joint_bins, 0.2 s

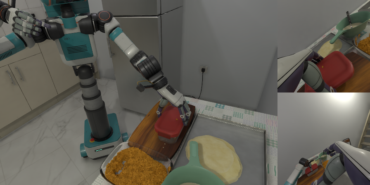R joints 70 52 -27 138 -109 68 -85, 435 -55 444, 11 86 -51, 99 -3 17, 93, tips 15 -10 122, 21 103 119, 4 105 123, -13 105 119, -28 101 98. L joints 53 26 -21 73 7 -87 53, 696 350 85, 5 -5 -100, -71 -71 0, 92, tips 15 7 122, 21 -100 120, 4 -99 123, -13 -99 120, -28 -94 102. Torso joints 328. Camera 1182 128 538, -84 17 -52, 25 96 -9

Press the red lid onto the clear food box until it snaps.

128 127 127 127 128 128 128 255 128 128 128 128 128 128 128 128 128 128 128 128 128 128 128 127 127 128 124 127 132 128 210 128 128 128 128 128 128 128 128 128 128 128 128 128 128 128 128
